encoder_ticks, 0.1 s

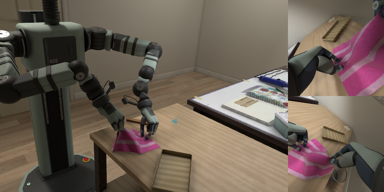R joints 71 15 113 93 74 45 -29, 532 43 88, -2 30 -95, 100 5 -1, 0, tips 13 33 105, 15 43 105, 5 38 53, -8 36 47. L joints 77 52 84 107 39 35 -38, 533 168 12, 5 -29 -95, -99 -13 -1, 5, tips 13 -26 105, 13 -51 106, 5 -36 62, -8 -34 56. Torso joints 664. Camera 1144 -387 544, -69 61 -39, 64 76 5
2857,2221,3329,3102,2888,2563,1714,0,13,33,105,15,43,105,5,38,53,-8,36,47,2926,2635,3003,3265,2497,2449,1616,5,13,-26,105,13,-51,106,5,-36,62,-8,-34,56,664

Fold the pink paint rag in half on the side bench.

2857,2221,3329,3100,2888,2563,1713,0,15,52,97,17,25,97,5,38,53,-8,36,47,2921,2632,3000,3260,2492,2449,1612,0,12,-31,105,14,-45,106,5,-37,62,-8,-34,56,664
